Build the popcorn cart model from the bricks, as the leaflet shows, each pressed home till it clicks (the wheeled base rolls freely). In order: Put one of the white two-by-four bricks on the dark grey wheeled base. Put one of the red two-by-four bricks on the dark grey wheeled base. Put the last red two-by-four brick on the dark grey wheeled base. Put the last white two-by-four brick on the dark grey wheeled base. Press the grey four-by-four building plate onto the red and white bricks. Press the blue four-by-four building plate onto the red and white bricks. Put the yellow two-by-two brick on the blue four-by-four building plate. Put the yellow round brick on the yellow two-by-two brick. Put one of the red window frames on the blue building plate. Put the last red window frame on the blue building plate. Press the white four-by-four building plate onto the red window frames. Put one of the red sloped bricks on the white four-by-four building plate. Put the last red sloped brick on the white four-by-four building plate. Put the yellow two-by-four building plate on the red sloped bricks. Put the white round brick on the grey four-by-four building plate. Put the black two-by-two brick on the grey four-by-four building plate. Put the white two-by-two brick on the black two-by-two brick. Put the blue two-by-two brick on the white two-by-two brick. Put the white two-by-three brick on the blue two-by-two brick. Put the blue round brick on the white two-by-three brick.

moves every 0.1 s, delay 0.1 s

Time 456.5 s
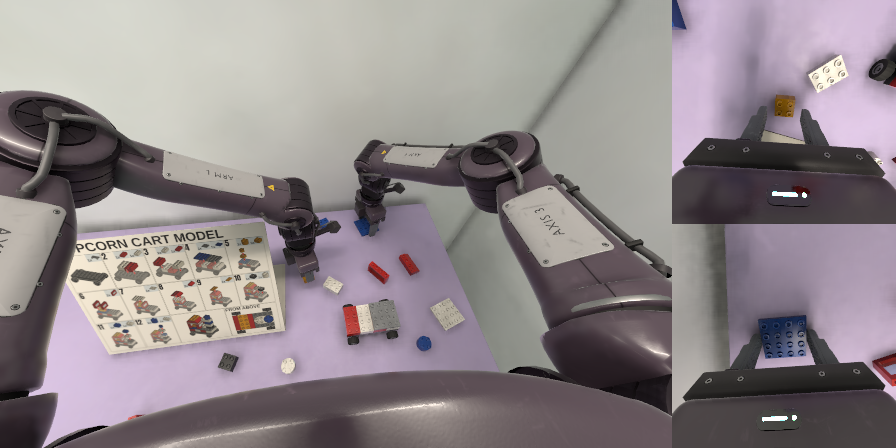C554 R524667372500600501538501407063e557559315 L478658327500600500537500407048e427539300

hold
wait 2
R500485498
R502471495
R512462487500502500500
R524462475499503500500
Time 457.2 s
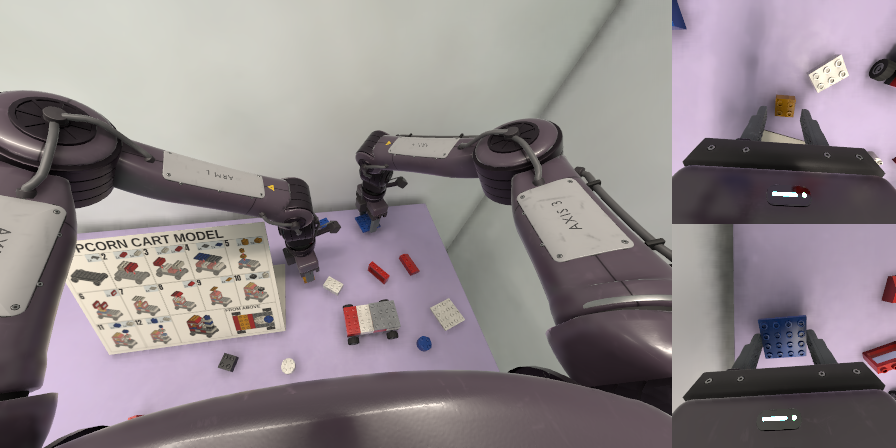C554 R525659371500600501538501407063e560555315 L478658327500600500537500407048e427539300

R535471464499504500500e551475487
R539484454499504500500
R527492444499505500500
R511493438500506500500
R492493438500506499500e522497487
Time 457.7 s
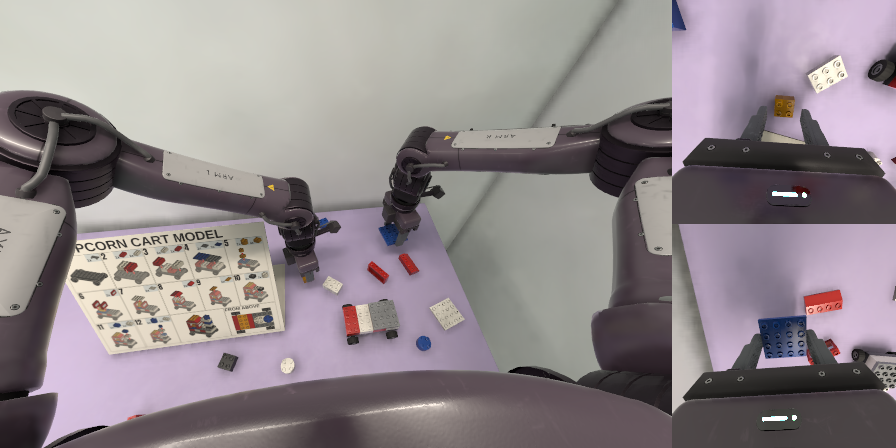C554 R540648348499600501530501405063e588543306 L478658327500600500537500407048e426539300

R478492440499506499500e506497496
R470494442499505500500e497499502
R466495443499505500500
R465494445500505500500 L500499499
R466494447500504500500
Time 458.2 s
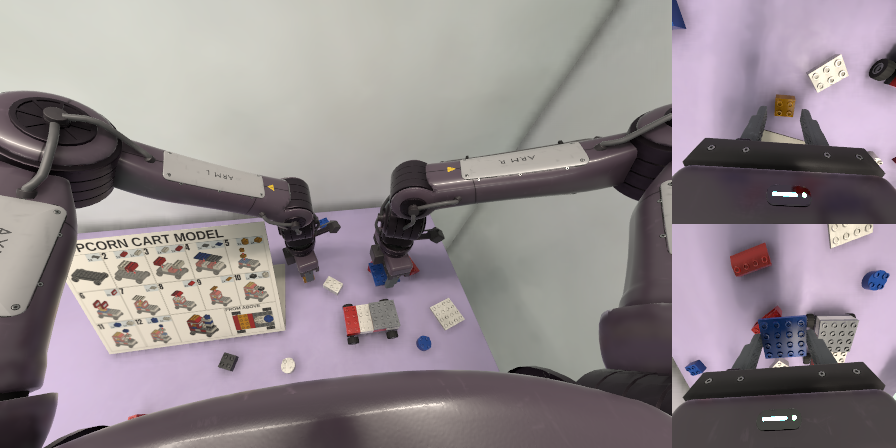C554 R527644316500600501519501402063e593542303 L478658327500600500537500407048e427540301

R469495452500504500500
R472498458499504500500e468503515
R480505470
R488512481500501501500
R495513491
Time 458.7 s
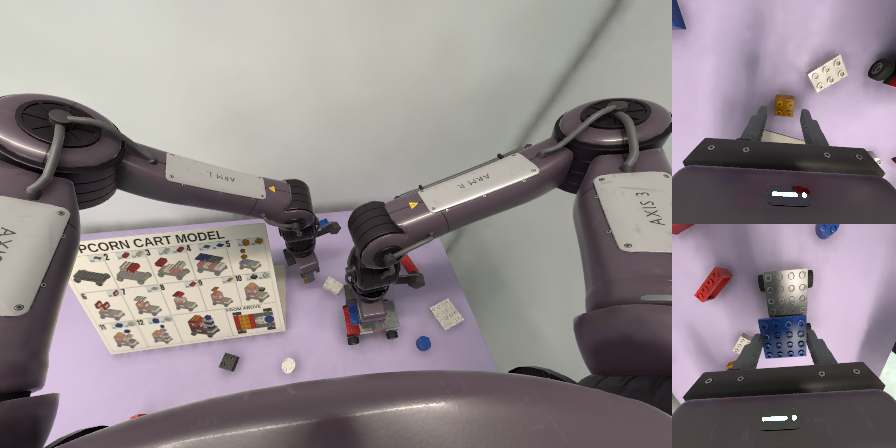C553 R513646295500600501514501401063e578546311 L478659327500600500537500407048e427540301

R499510497
R500505499
hold
hold
R498504498
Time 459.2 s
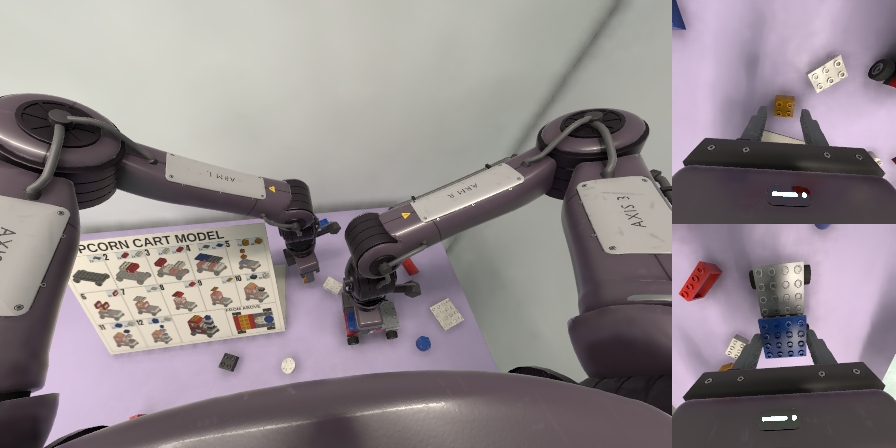C553 R512649294499600501513501401063e576549312 L478659327500600500537500407048e427540301

R498508498500500499500
R499508498
R499505499
hold
R500500499
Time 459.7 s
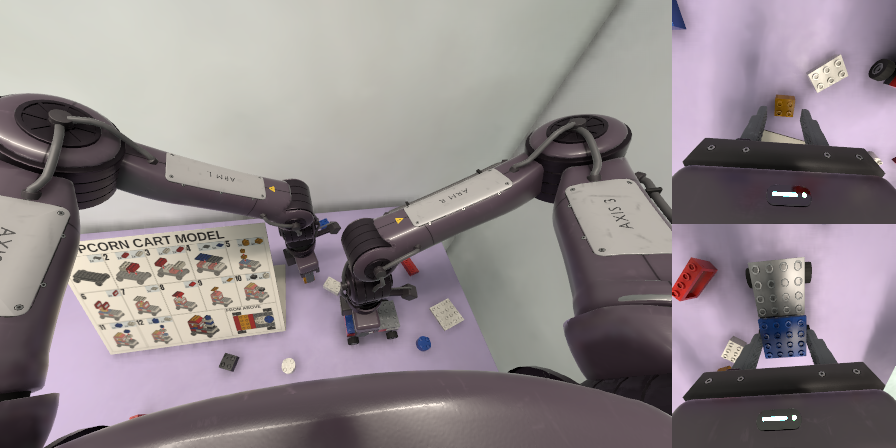C554 R511653293500600501513501401063e574551312 L478659327500600500537500407048e427540301

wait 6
R500501500
R500502500
R500503499
R501503499
R501504499
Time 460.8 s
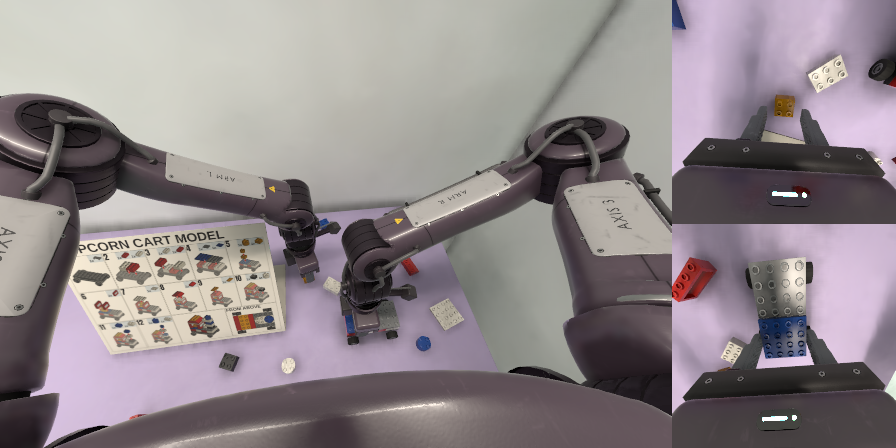C553 R512654293500600501513501401063e574552313 L478659327500600500537500407048e427540301

R500505499
hold
R500505499500500500500
hold
hold
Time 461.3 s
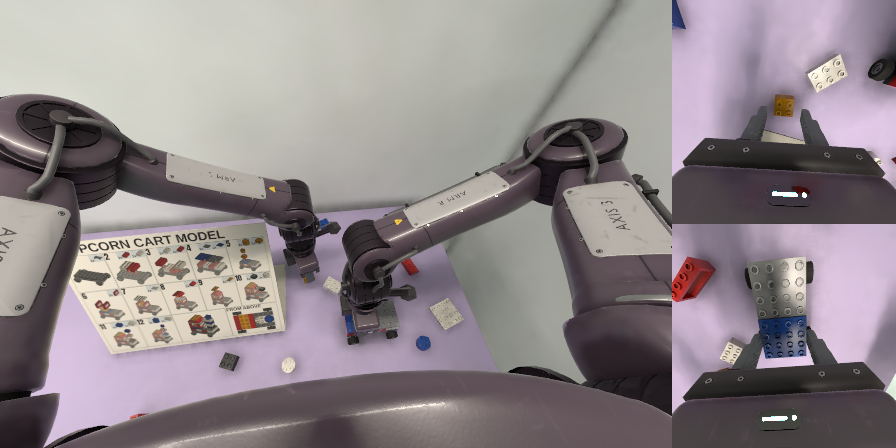C553 R512654294500600501513501401063e574553313 L478659327500600500537500407048e427540301

hold
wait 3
R501502499
R501500499500500500512
hold
hold
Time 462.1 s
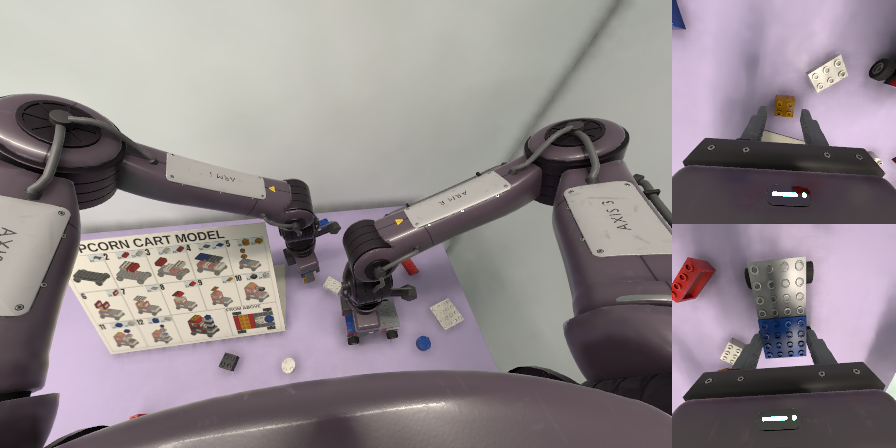C553 R512654294500600501513501401063e575553312 L478659327500600500537500407048e427540301

hold
hold
hold
R500498499
R499492499
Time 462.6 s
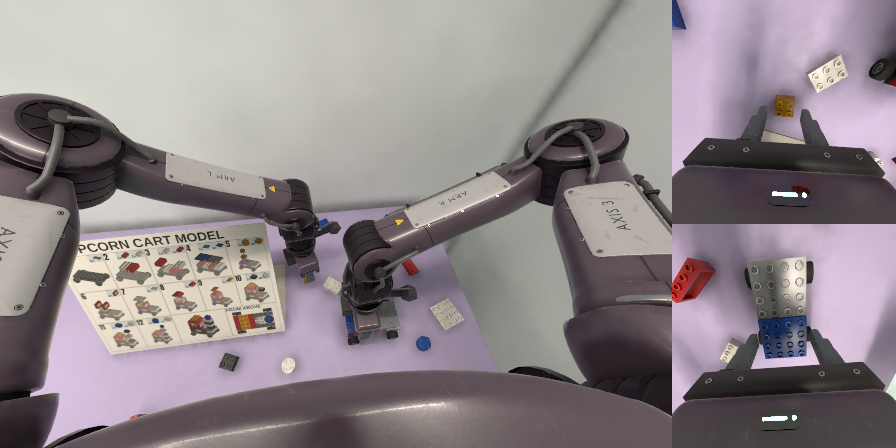C553 R512654293500600501513501401075e575553312 L478659327500600500537500407048e427540301

R498487499
R499490499
hold
hold
R500499499499500500469
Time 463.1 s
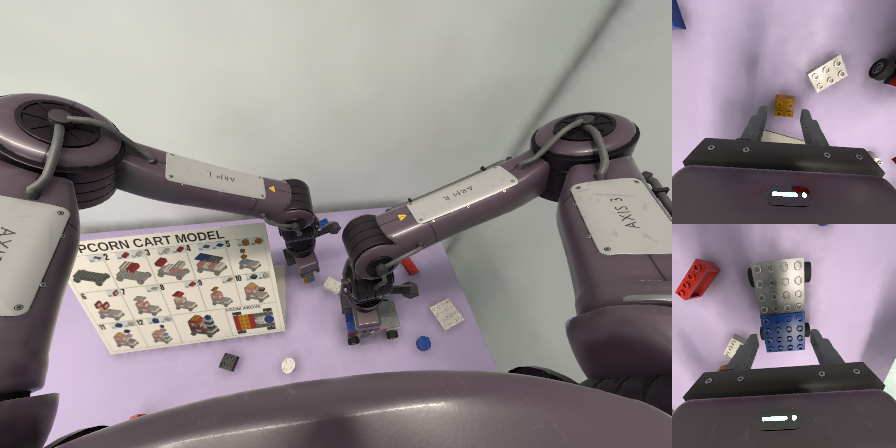C553 R512651293500600501513501401075e575551312 L478659327500600500537500407048e427540301

hold
hold
hold
hold
hold
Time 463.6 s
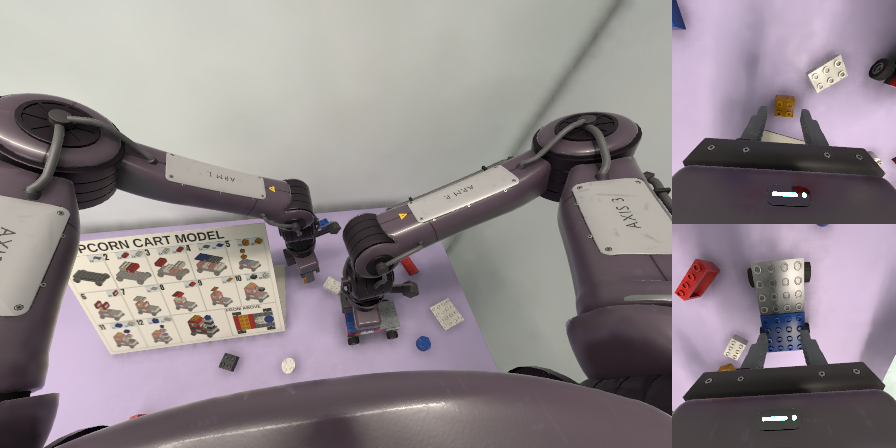C553 R512650293500600500513500401044e575551312 L478659327500600500537500407048e427540301

R499501499
R499503499
R500505499
R500506499
R500507499
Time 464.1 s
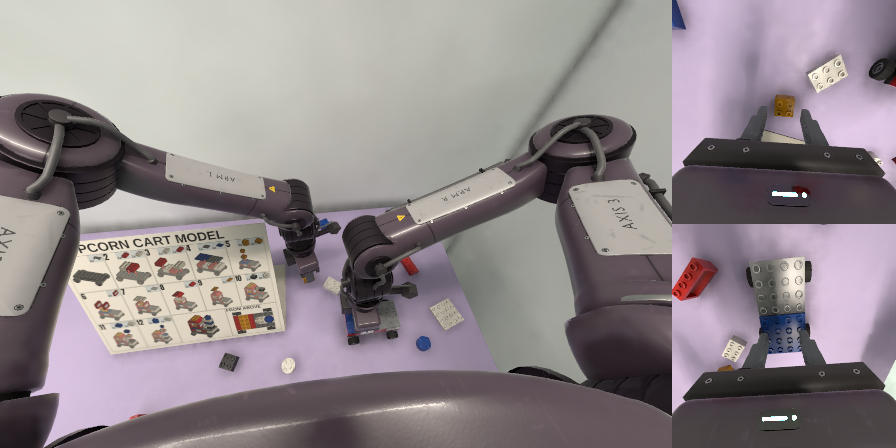C553 R511652293500600500513500401044e575551312 L478659327500600500537500407048e427540301

R500510499
R501513499
R502515499
R502516499
R503517499
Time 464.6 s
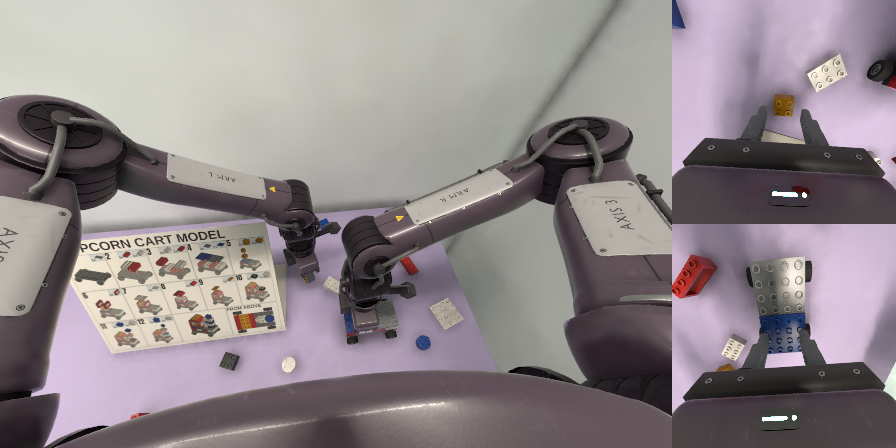C553 R511653294499600500513500401044e575552313 L478659328500600501537500407048e427541302

R503516499
R503517499
R503518499
hold
R503517499
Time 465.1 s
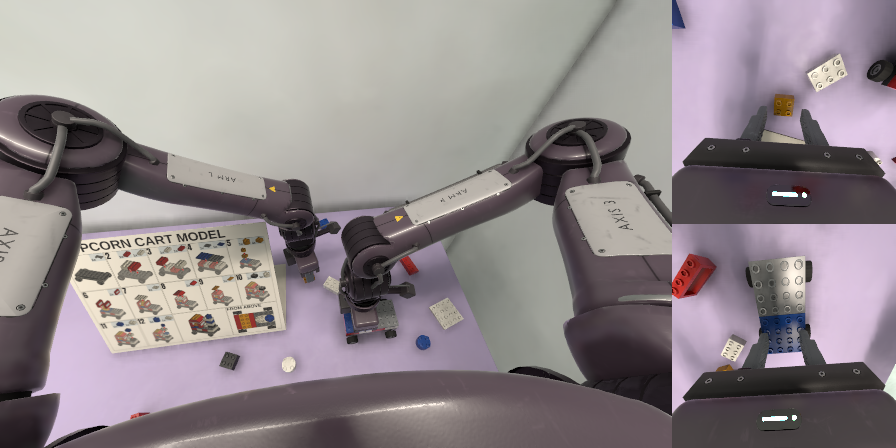C553 R511653295499600500513500401044e575553314 L478659328500600501537501407048e427541302

R503512499
R503506499
R502500499
R501496499e500494501
R500495499
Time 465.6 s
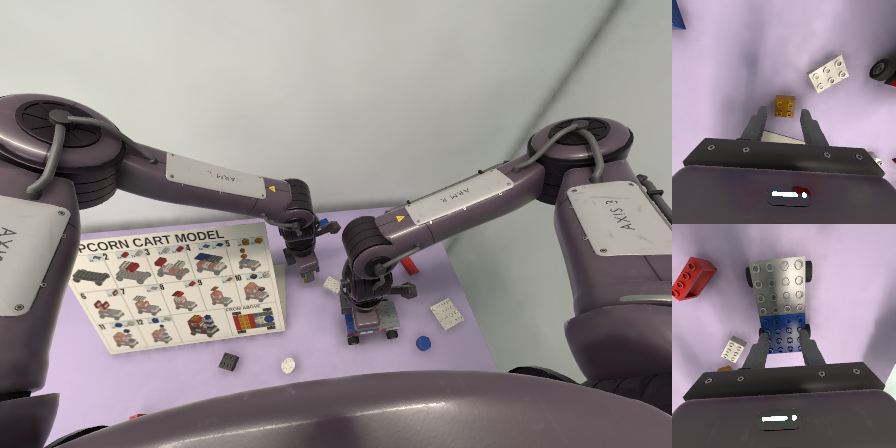C554 R511652293500600500513500401044e575552312 L478659327500600500537500407048e427540301

R500496498
hold
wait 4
R499500499
hold
hold
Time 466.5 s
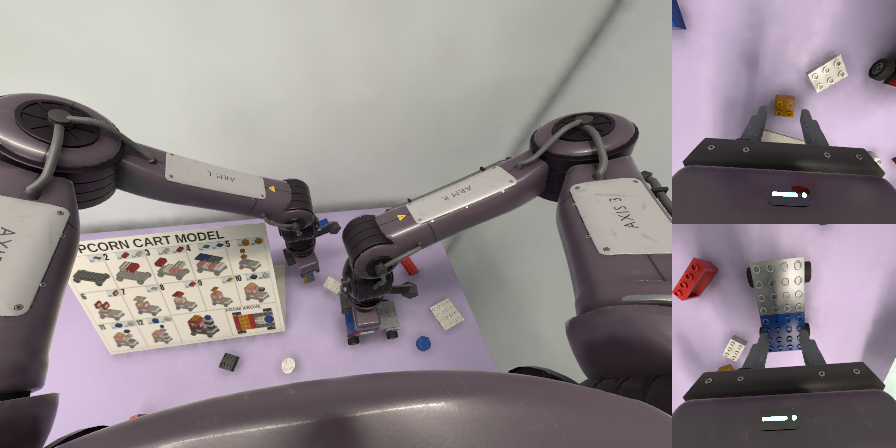C553 R511651293500600500513500401044e575551312 L478659327500600500537500407048e427540301

R500500499
hold
L500504499
R500500499 L500512498e500514501
L500517498e498523501
L500517499e499522502
L499512499e501513501
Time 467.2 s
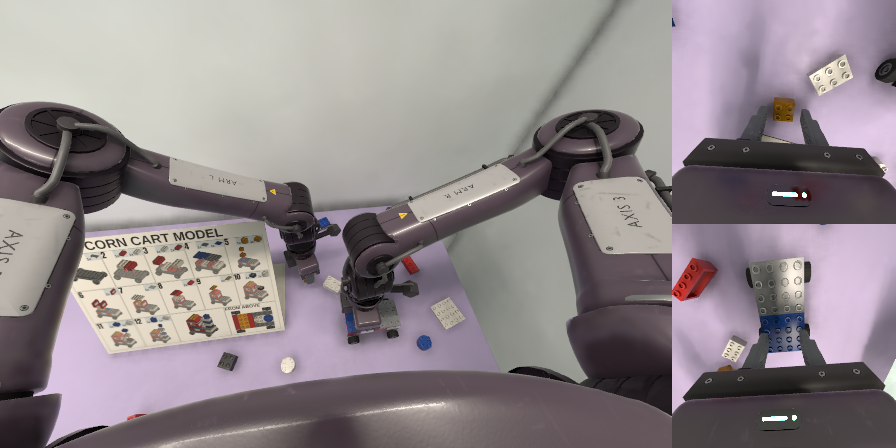C553 R511649293500600500513500401044e575549312 L478661327500600500537500407048e426543301

L499506499500500500500
hold
hold
L499500498500500500470
hold
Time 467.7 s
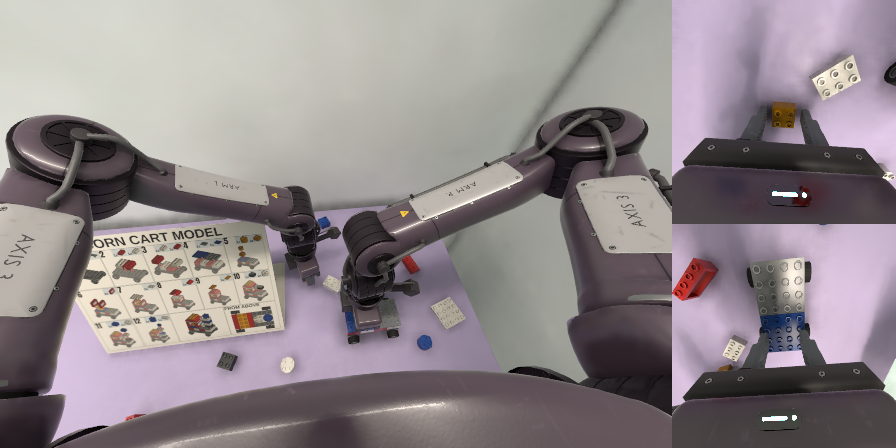C553 R511649293500600500513500401044e575549312 L478664327500600500537500407048e427546301

L500499499
hold
hold
hold
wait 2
R501488501
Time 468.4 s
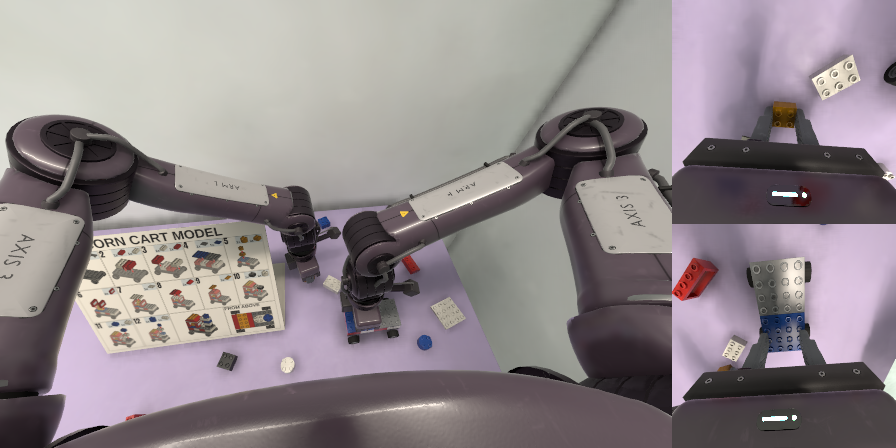C553 R511649293500600500513500401044e575549312 L478664327500600500537500407031e427546301

R504476505
R512471518
R522471530e532477484 L500498499
R536473531e539471476 L500487499
R546477523e546477469 L503474497
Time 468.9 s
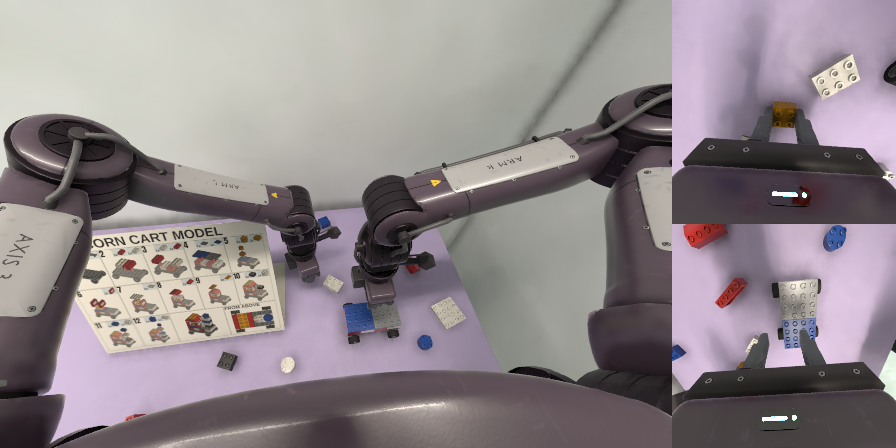C554 R519636303500600500513500401044e585540308 L478663326500600500537500407031e427545301

R553478512e549489462 L512464487500502500500
R556479503 L523461476500505500500
R556480497 L533468466500507500500
R553482494 L539479460500508500500
R544486495 L537486462500508500500
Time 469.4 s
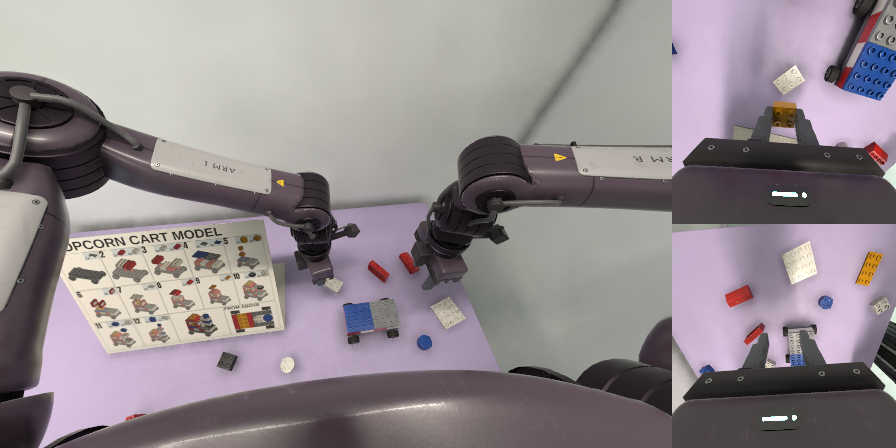C553 R548625308499600500513500401044e612536285 L489646315500600501530500404031e427535300

R535490497e518507467 L533489465499508500500
R527496498e510501476 L530491468499507500500
R518504498 L530492468500507500500
R511510497 L527497472500506500500
R505510497 L518505480500504500500
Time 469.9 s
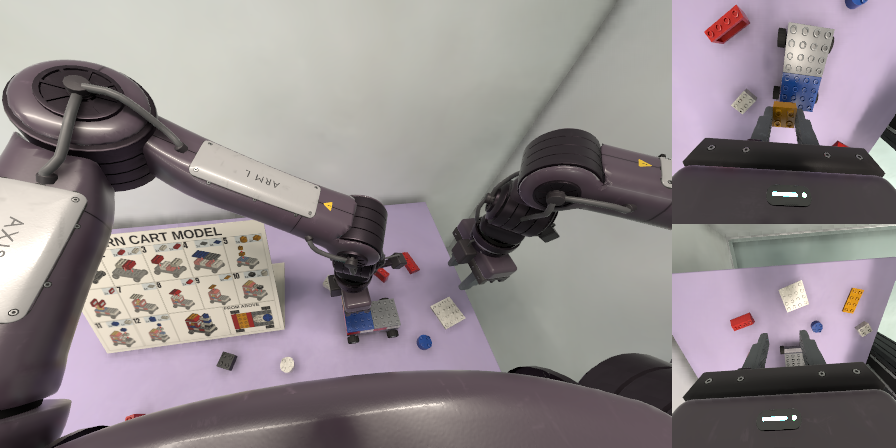C553 R564623306499600500513500401044e623541266 L507640297500600500516500401031e442533301

R501507499 L509511489
L503511496
L499508499
hold
hold
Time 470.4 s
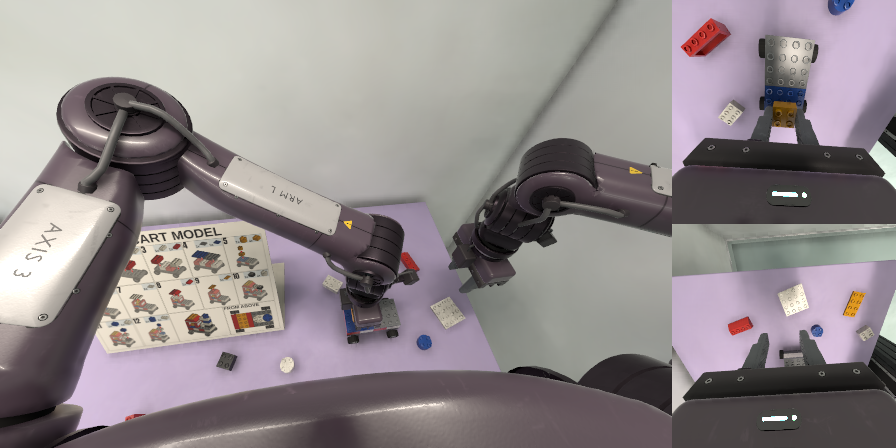C553 R564626306500600500513500401044e623542265 L511645293500600500514500401031e448537301

hold
hold
hold
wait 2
R499499499 L500502499
L500505499
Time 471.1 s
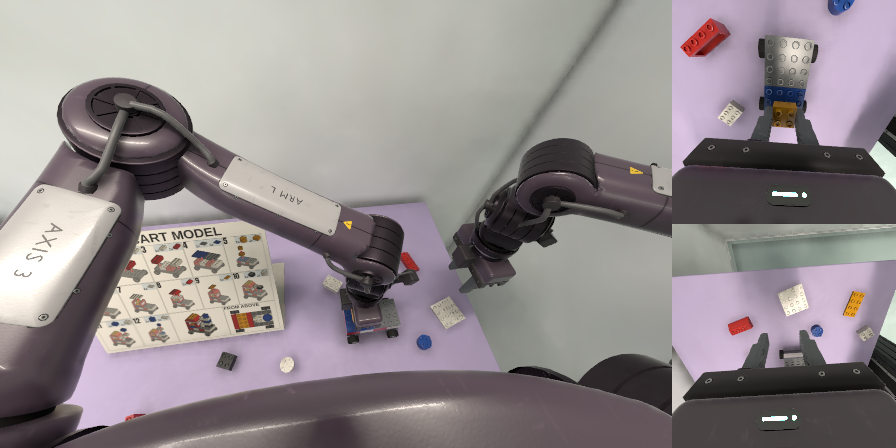C553 R564626306500600500513500401044e623543265 L511645294500600500514500401031e448537302

L500505499500501500500
R499499499 L500503500
hold
hold
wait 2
R499499499
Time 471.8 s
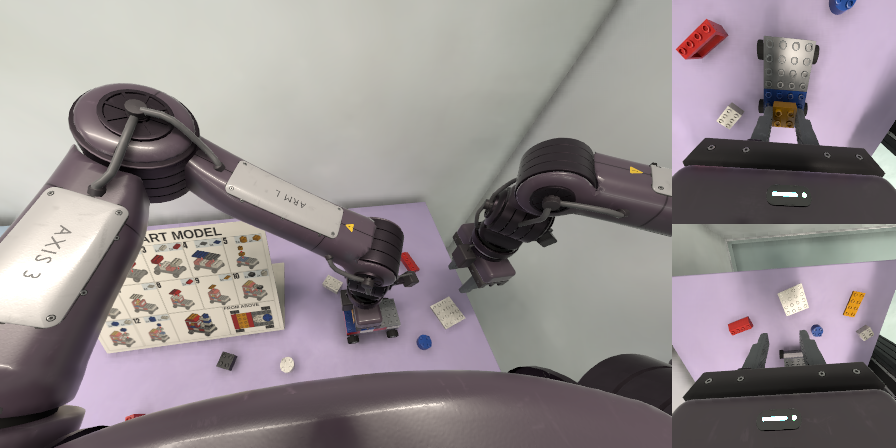C553 R564625306500600500513500401044e623542266 L511647294500600500513500401031e449538302

L498499499
hold
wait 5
L499501499
L499502499
L500503499
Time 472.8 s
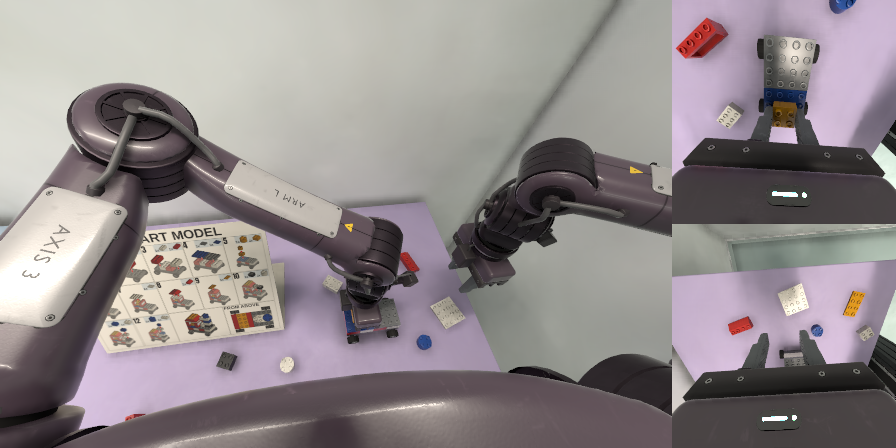C553 R564625306500600500513500401044e623542266 L511647294500600500513500401031e449538302

L500503499
L499503498
L499504498
L499507498
L498508498
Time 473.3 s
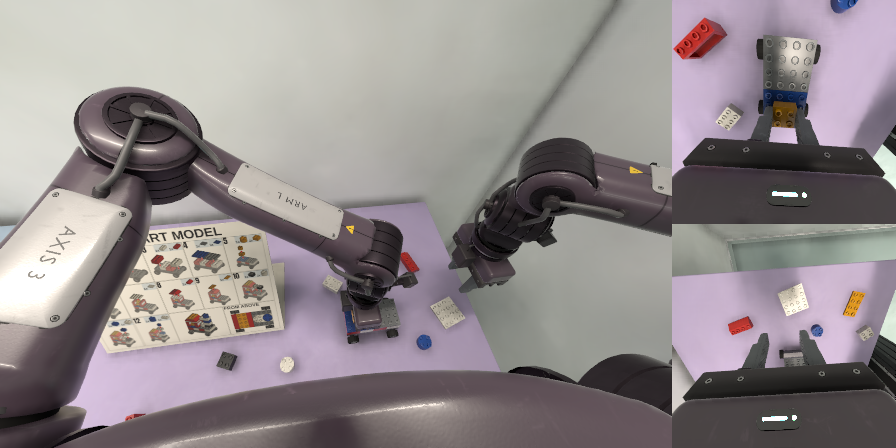C553 R564625306500600500513500401044e623542266 L511648294500600500513500401031e450539302

L498509498
hold
hold
hold
hold
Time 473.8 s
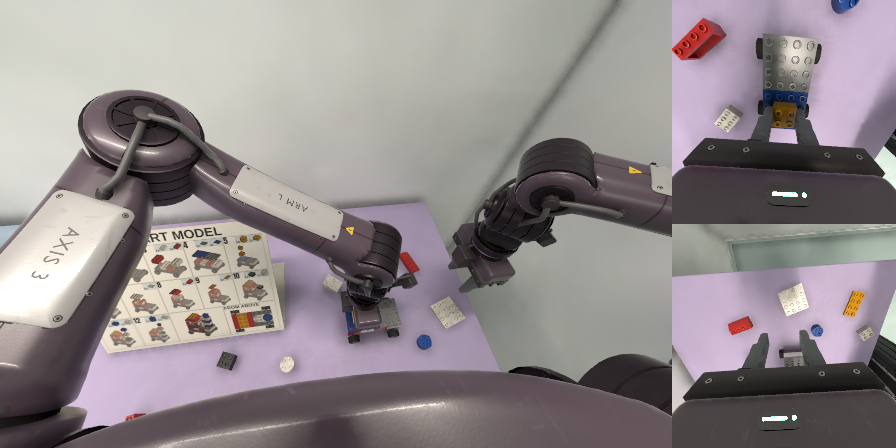C553 R564626306500600500513500401044e623542266 L512649294500600500513500401031e450540302

L498502498
L498500498500500500512
hold
hold
hold
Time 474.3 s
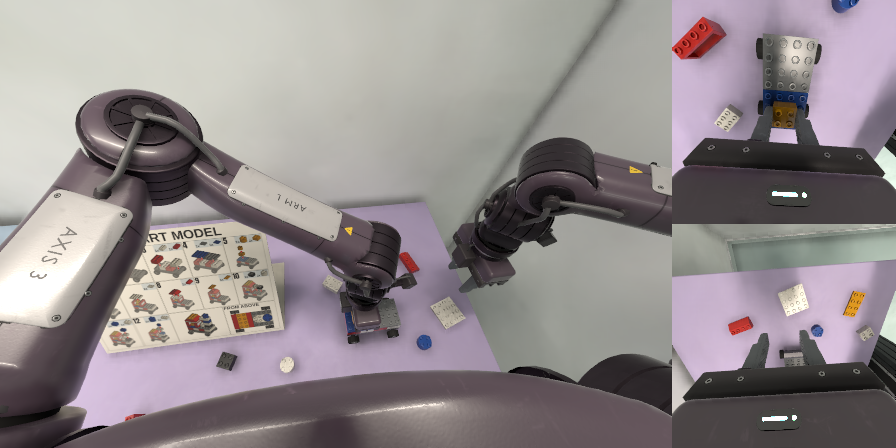C553 R564625306500600500513500401044e623542266 L511649294500600500513500401031e449540302

hold
hold
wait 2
L497487502500499501500
L494475506501497501500
L484468519502492503500
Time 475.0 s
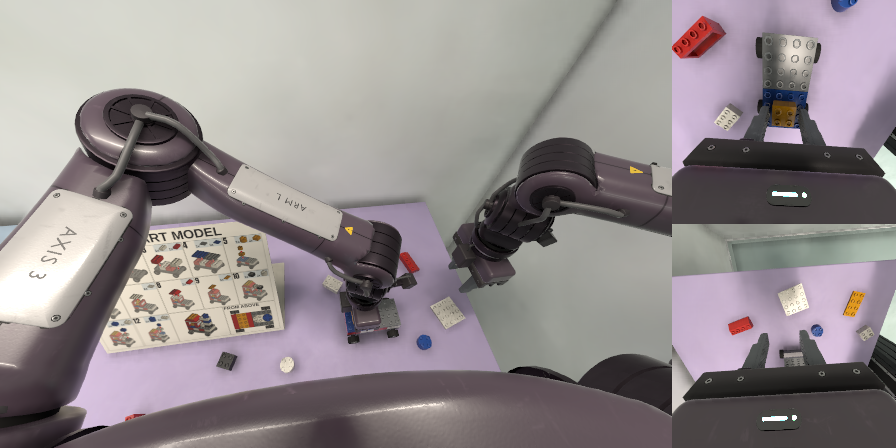C553 R564625306500600500513500401044e623542266 L511647294500600500513500401043e449538302

L473466532504487505500e483474495
L467467541506484506500
L464472544507483506500
L463474546507483506500
L463474546508483506500e490482492
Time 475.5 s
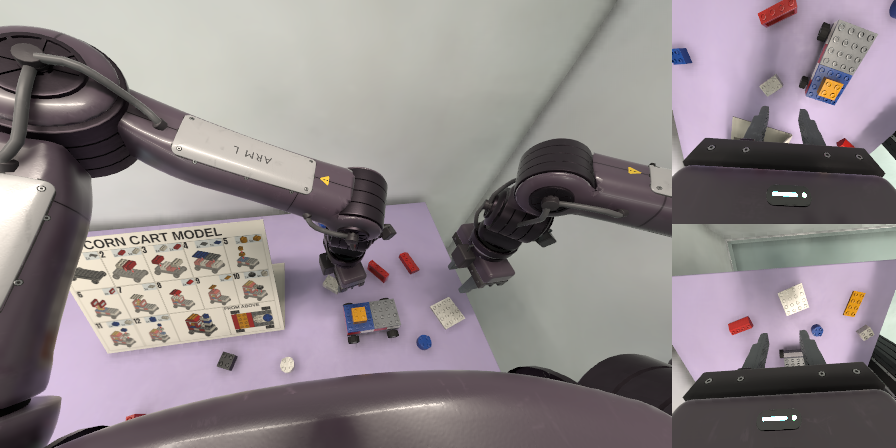C553 R564626306500600500513500401044e623542266 L497631312490599508536511407043e439527299

L463473545509482506500e497476489
L463472544509482505500e498478490
L460471542510482505500e494484492
L456471538511482505500e492486492
L452470530512482504500e492480487
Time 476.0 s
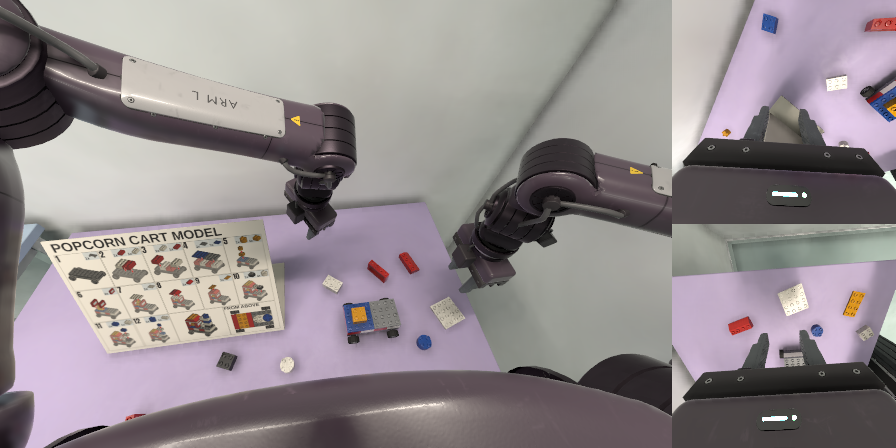C553 R564626306500600500513500401044e623543265 L477616337476596518563529428043e434516294

L448469520513481504500e487479484
L446469508514482504500e479482483
L446470499513483503500e474483482
L451474493512485502500e480480478
L458479489510488502500e484482478
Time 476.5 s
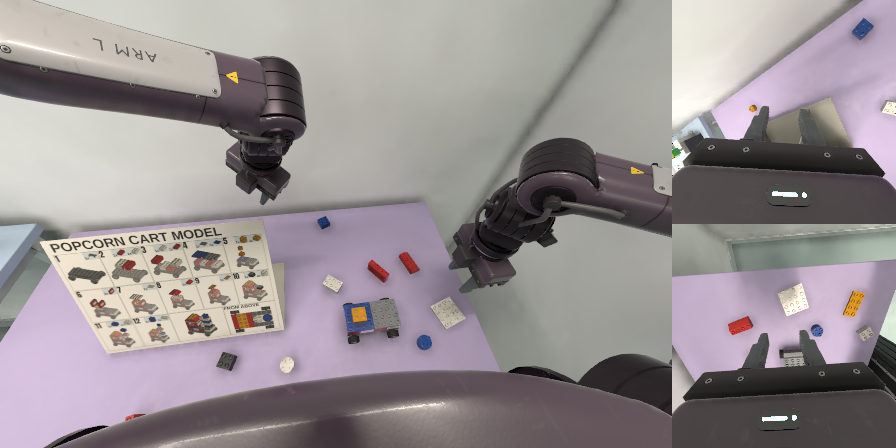C553 R564626306500600500513500401044e623543265 L449599347462588529580547462043e424505285

L467483489508491502500e485489482
L475487491506493501500e486494487
L482492493504495500500
L488495495502497500500
hold
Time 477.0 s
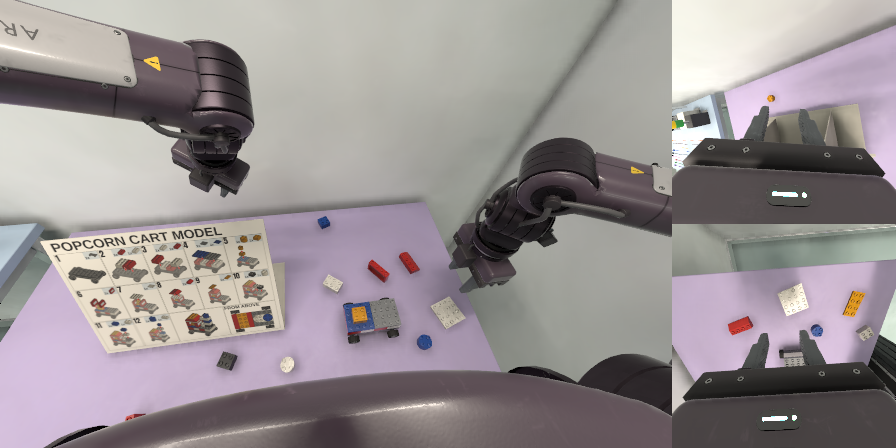C553 R565625306500600500513500401044e623543265 L433591342456583534584552482043e415498275

L498498499
hold
hold
R496489501500498500500 L495490499499501500500
R490482504500496500536 L488485500497503499505
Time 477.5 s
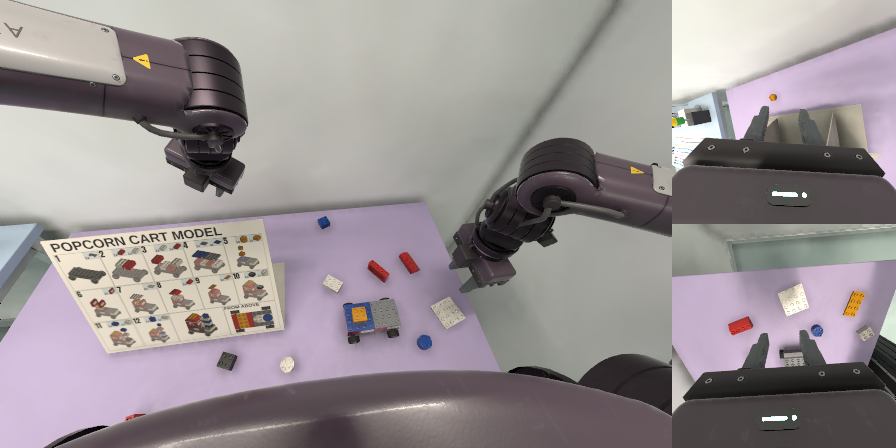C553 R565625306500600500513500401044e623543265 L431590342455582534584552484043e415498274

R477494512501489499500e483476530 L473499502493506496500
R464512520500483499500e471472548 L459520504488510494500
R456525525500480500500e461479555 L452533506486512492500e460527496
R455530526500479500500 L452537506487513491500e457537498
R458531524500479500500 L454537504488513492500e459545500
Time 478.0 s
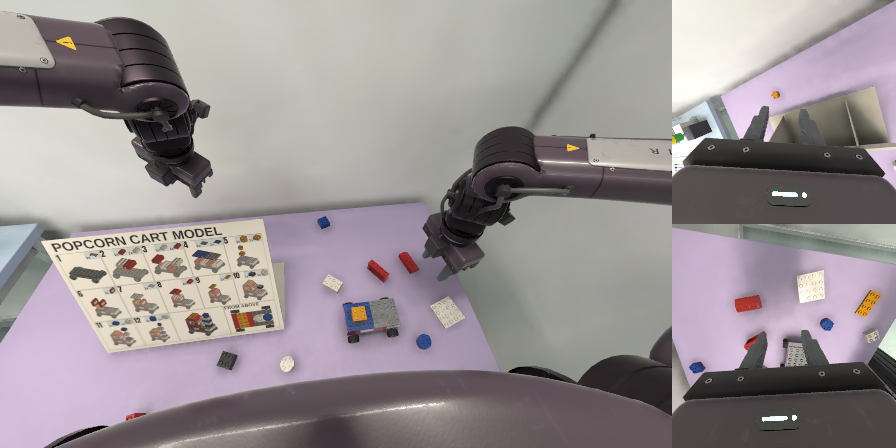C553 R551627315500600500536500407056e611532284 L416595344466591525584541464048e400504270

R460530522501479501500 L455536503489514492500e467545501
R465528519501482501500 L454537503489514491500e477541503
R471525516500486501500 L454537503489514491500e488535508
R481524511500490501500 L456538504490514491500e496534514
R491522505501495501500 L460540505492513491500e503534520
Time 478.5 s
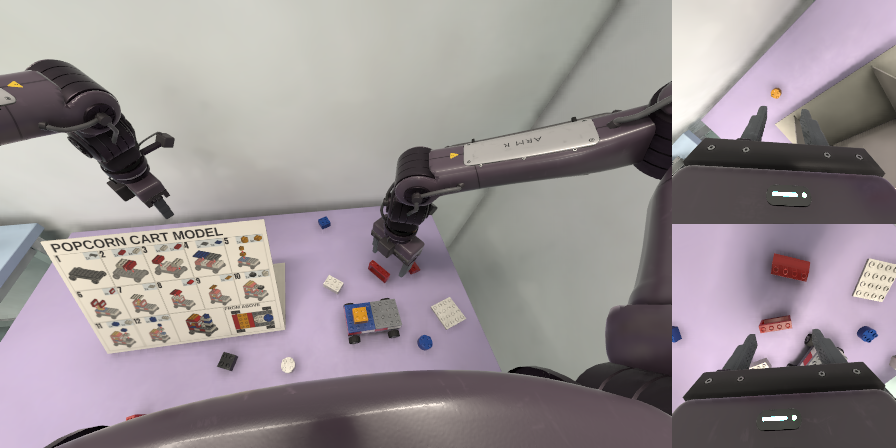C553 R531643326501600499566499425080e589534304 L390616347487599510576516437048e385526270

R498516501e495513505 L469545503494510493500e507537522
R501509500e500512502 L479549501496507495500e509542522
R502504499500500500500e501507501 L490548500498504497500
L497544499
L501535499e507526509
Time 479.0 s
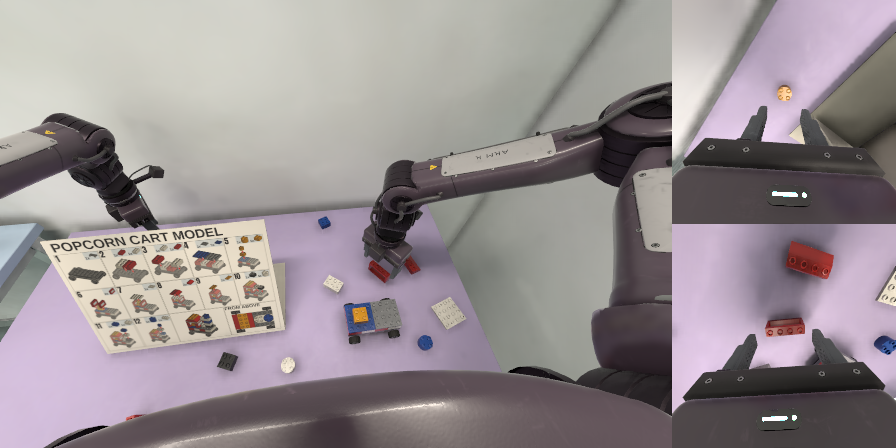C554 R528651328500600500569500428080e586540307 L375642348501600499566499424048e388545279

L502527499
L502518499
L502510499
L501503499
hold
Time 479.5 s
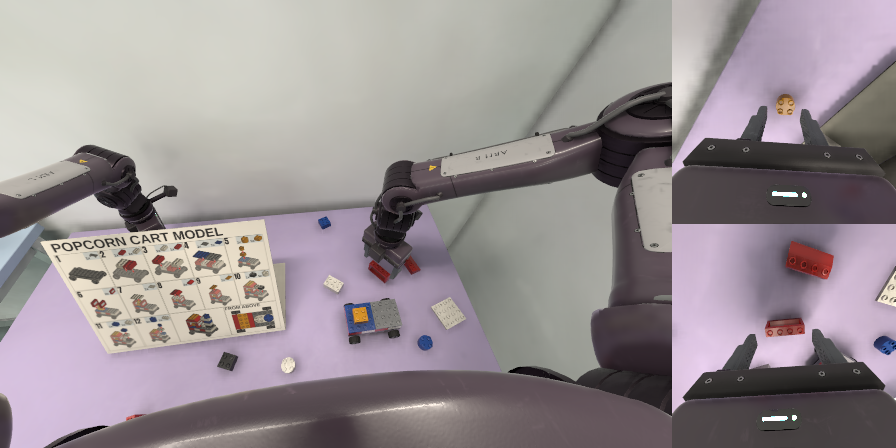C554 R528651328500600500569500428080e586540307 L375656349500600500565499424048e390554282

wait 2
L501499498
hold
R502500499
hold
R502499499
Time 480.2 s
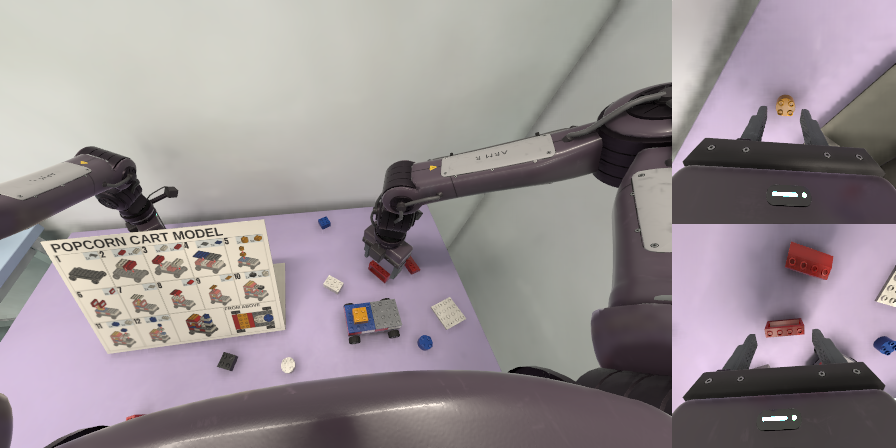C554 R529651328500600500569500428080e586540307 L375656349500600500565500424048e390554282

hold
hold
L501507498
L502515498
L502518498
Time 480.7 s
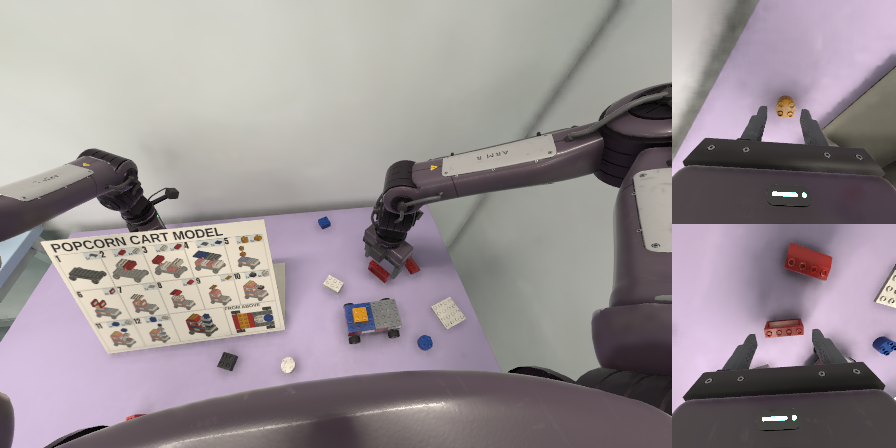C553 R529651328500600500569500428080e587540307 L375659349500600500565500424048e390555282

L502514499
L502508498
R501500499
hold
L501498499500500500470
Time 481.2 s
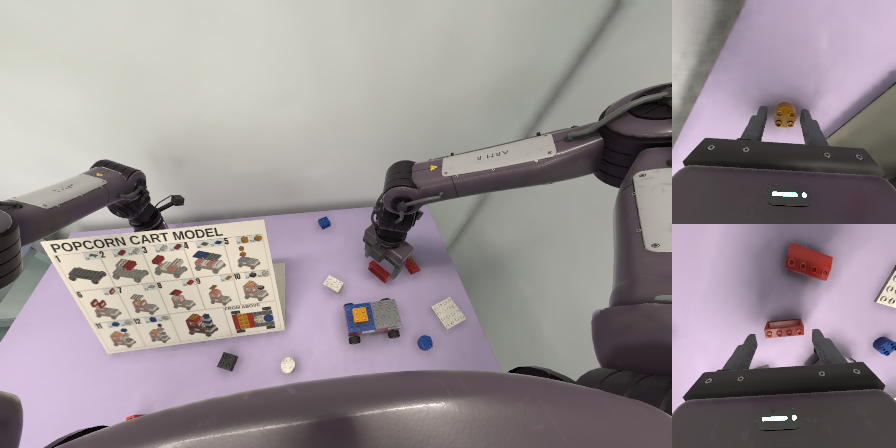C554 R529651328500600500569500428080e587540307 L375664348500600500565500424048e392559283

hold
hold
hold
hold
hold
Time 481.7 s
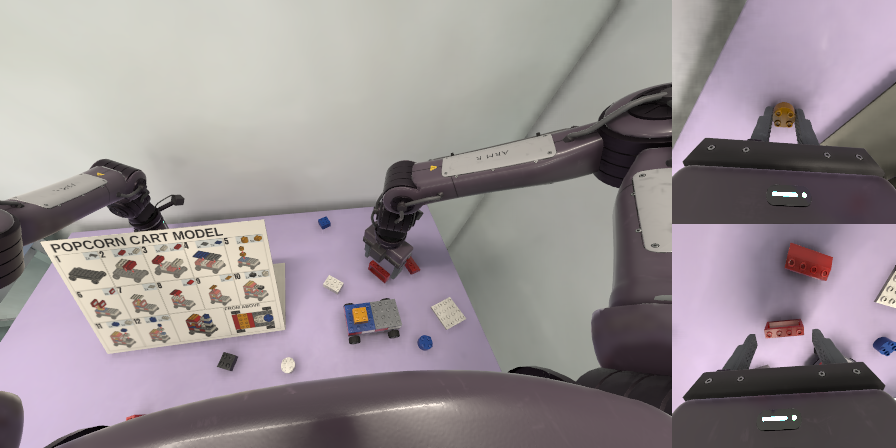C554 R529651328500600500569500428080e587540307 L375664349500600500565500424031e392559283

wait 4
L502498498
L503498497
hold
hold
hold
R502487501 L502486499
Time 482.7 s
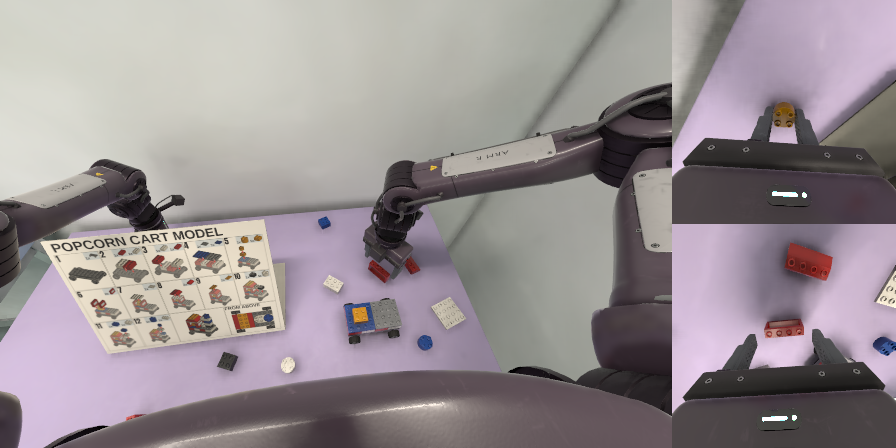C554 R529651328500600500569500428080e587540307 L376664348500600500565500424030e392559283

R505473505 L505472499
R513463515 L519463501500502500500
R523459525 L537464503500504500500
R529459534 L552473506500505501500
R531463537 L561486507500506501500
